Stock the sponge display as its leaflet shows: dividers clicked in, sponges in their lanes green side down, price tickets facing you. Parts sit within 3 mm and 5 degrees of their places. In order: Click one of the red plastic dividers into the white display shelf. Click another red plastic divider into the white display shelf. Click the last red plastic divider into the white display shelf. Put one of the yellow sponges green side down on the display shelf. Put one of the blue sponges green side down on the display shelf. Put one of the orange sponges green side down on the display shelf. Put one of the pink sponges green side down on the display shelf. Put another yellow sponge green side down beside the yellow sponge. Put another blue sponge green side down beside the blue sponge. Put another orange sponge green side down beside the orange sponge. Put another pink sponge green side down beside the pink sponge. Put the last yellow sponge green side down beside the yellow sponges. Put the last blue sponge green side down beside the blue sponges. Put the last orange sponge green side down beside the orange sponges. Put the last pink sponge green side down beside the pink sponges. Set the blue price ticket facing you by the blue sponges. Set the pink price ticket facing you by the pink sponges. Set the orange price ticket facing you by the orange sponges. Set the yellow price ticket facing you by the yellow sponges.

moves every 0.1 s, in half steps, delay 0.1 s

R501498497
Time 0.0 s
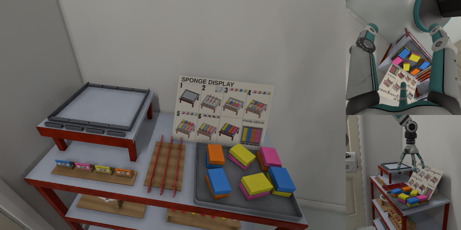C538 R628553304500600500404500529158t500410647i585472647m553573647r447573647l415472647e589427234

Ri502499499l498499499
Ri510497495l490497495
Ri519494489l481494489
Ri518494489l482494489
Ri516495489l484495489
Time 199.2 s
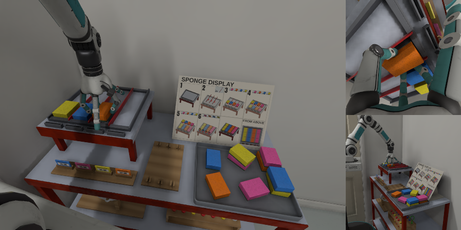C538 R437598378500600500401500514052t500466647i610464632m520528647r480528647l389464631e450470302

R502504496
R501504497
hold
hold
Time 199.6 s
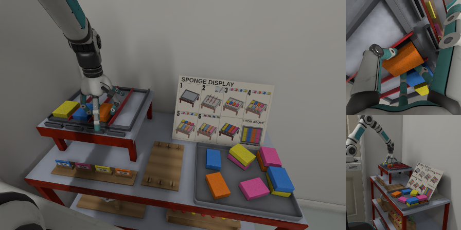C538 R436600378500600500401500514052t500466647i610464632m520528647r480528647l389464631e450470302

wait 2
Rt500501500m500499500r500499500
Rt500499500m500501500r500501500
Rm501501500r499501500
Rt500498500m501502500r499502500
Rt500498500
Rt500495500i501500499m503504500r497504500
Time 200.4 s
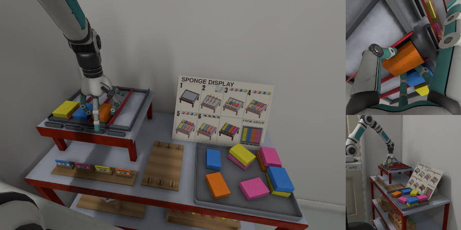C538 R436600378500600500401500514055t500464647i610464632m520529647r479529647l389464631e450470302

Rt500492500i502500498m505506500r495506500l499499499
Rr496505500
Ri502499498
Rl499500499
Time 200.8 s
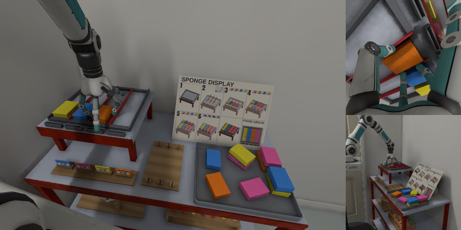C538 R436600378500600500401500514070t500456647i612463630m525535647r475535647l388463630e450470302

hold
hold
Ri501500500l498499498
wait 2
R503490498l499500499
R503478498
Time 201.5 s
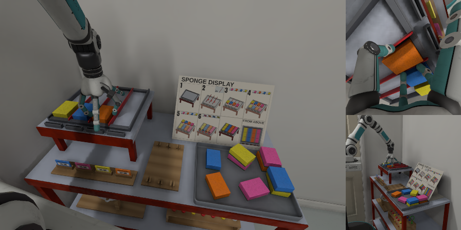C538 R436600378500600500401500514070t500456647i613463629m525535647r475535647l387463629e450470302

R509468496
R521464495t500499500m501501500r499501500
R545474491t500496500m503504500r497504500
R568486490498500501500
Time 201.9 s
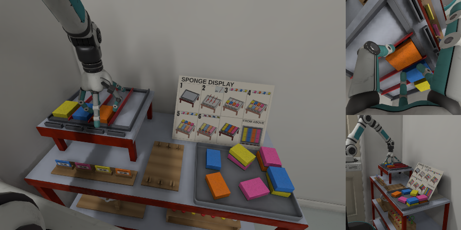C538 R440593378500600500401500514071t500456647i613463629m526536647r474535647l387463629e453467298

R584496489
R592498486
R595498484499500498500
R596498486
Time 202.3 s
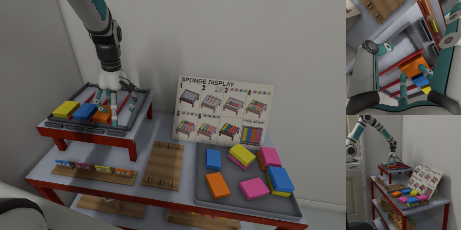C538 R458593376499600499401499514079t500452647i613463629m528539647r472539647l387463629e460466296

R596500486497500499500
R596500486
R596502486
R596504486499500498500
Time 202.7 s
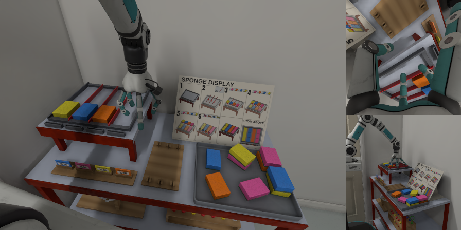C538 R478593373499600498401499514079t500452647i613463629m528539647r472539647l387463629e467466296

R596506486
R596508486499500498500
R596510486
R594514485
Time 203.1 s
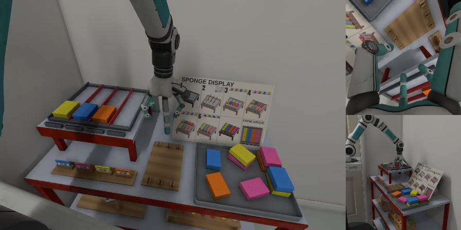C538 R499595371499600497401500514079t500452647i613463629m528539647r472539647l387463629e476468298

R595516487499500498500
R595518487497500499500
R595516487
R592518486
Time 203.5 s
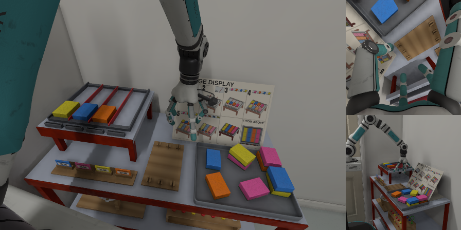C538 R519599368499600495401499514079t500452647i613463629m528539647r472539647l387463629e485473300

R592520486
R593520488499500498500
R593520488
R593520488497498499500
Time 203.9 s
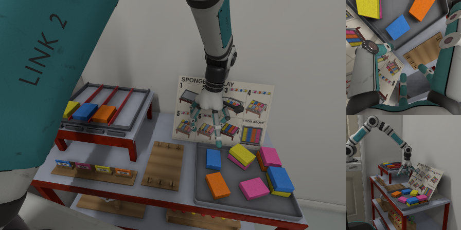C538 R537603366499600495401500514079t500452647i613463629m528539647r472539647l387463629e493478302

R592518486
R592518486
R591518485
R592518486
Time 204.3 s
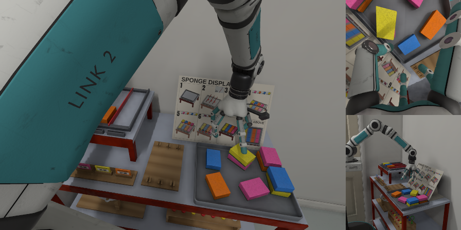C538 R557607364498600493401499513079t500452647i613463629m528539647r472539647l387463629e504486304

R592518486499500498500
R592520486
R589520486499500498500
R588518487
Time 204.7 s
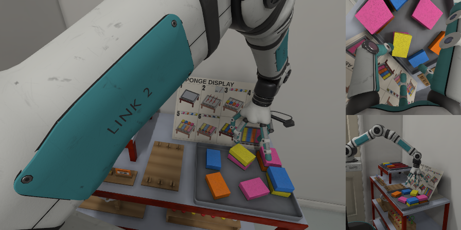C538 R579612361499600493401499513079t500452647i613463629m528539647r472539647l387463629e517501304

R581516488499500498500
R574518489
R564522491500500500500
R555528492
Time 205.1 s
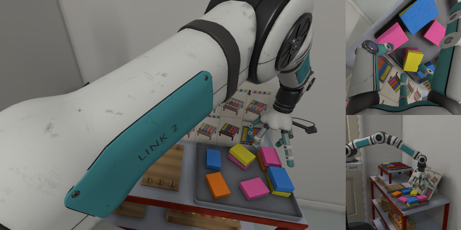C538 R597616359499600492401500513079t500452647i613463629m528539647r472539647l387463629e525517304

R535536495499500498500
R519542497
R506542498
R501538497
